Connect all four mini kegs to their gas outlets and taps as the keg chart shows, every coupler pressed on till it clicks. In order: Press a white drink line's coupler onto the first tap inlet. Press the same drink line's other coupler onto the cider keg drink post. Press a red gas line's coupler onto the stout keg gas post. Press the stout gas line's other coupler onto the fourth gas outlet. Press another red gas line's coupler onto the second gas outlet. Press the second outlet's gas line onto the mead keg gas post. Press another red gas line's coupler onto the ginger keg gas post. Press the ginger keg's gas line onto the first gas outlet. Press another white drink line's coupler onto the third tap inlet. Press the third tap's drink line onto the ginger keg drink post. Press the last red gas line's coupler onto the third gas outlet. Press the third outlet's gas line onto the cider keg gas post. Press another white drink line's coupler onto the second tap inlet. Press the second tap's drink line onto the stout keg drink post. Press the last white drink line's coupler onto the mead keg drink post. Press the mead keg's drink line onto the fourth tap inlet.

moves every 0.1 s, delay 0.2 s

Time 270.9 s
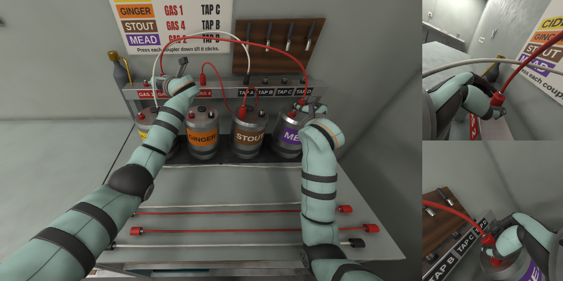C545 R572572362475524594597503526017t513523604i518551606m503553605e560614260 L450564397495526596600500505031t513483605i517439605m504438605e449578288 E500532

L504484493507502498500
L504483492507502499500
L503483492507501499500
L503484492507501498500
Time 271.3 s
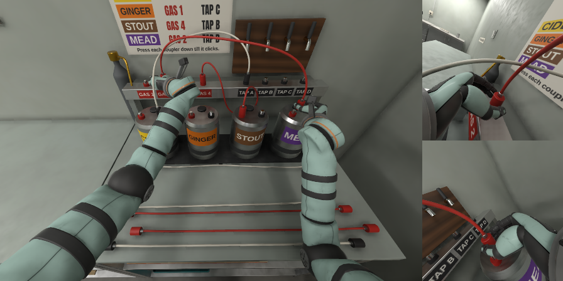C545 R572572362475524594597503526017t513523604i518551606m503553605e560614260 L451564397495523597600500505031t513483605i517439605m504438605e449579288 E500532

Le516481504
L503483492506502498500
L503483492507501499500
Le513478505
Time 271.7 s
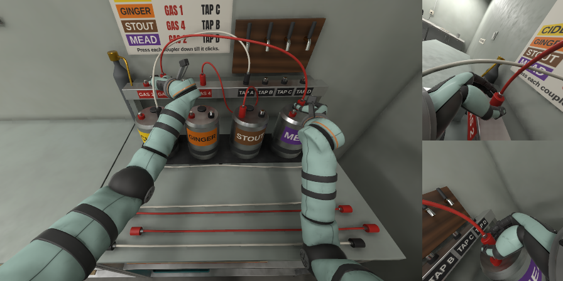C545 R572572362475524594597503526017t513523604i518551606m503553605e560614260 L451563397495521598600500505031t513483605i517439605m504438605e451580287 E500532

hold
hold
L500483492505501498500
hold
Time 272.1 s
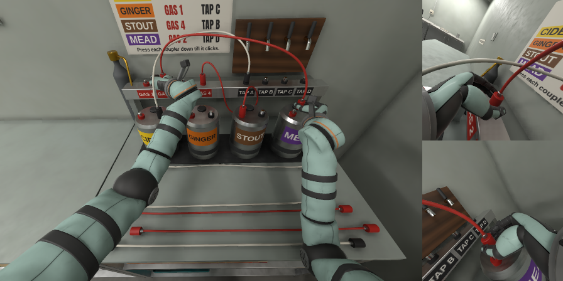C545 R572572362475524594597503526017t513523604i518551606m503553605e560614260 L452563397495519598600501505031t513483605i517439605m504438605e452580286 E500532

L500484493
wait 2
L500485491t500496500i500503500m500503500
L500486490t500495500i500505500m500504500
Lt500495500m500504500
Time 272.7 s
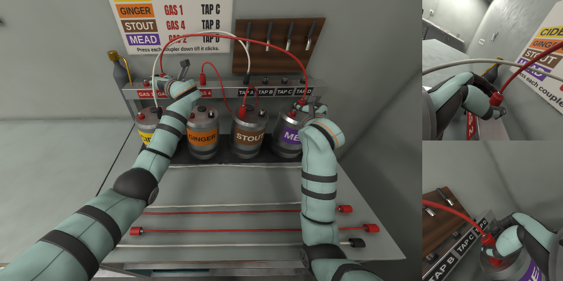C545 R572572362475524594597503526017t513523604i518551606m503553605e560614260 L452563397495519598600501505031t513483605i517439605m504438605e452580286 E500532

Lt500495500i500505500m500504500
Lt500495500i500505500m500504500
Lt500500499i500503500m500504500
Li500499500m500504501
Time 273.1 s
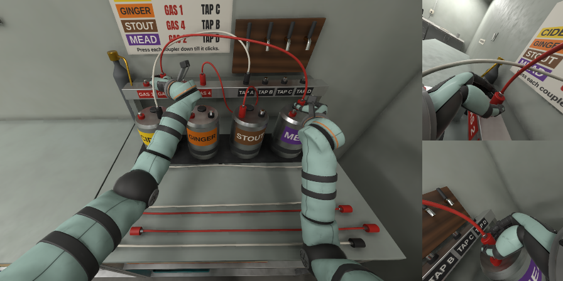C545 R572572362475524594597503526017t513523604i518551606m503553605e560614260 L452563396495518598600501505021t513477605i517444605m504444605e452581286 E500532

Lt500491498i500505499m500501500
L501485493t502478494i500513496m500504498
Lt503468487i499520492m500508495
Rm501494497 Lt504468485i499521491m500510495
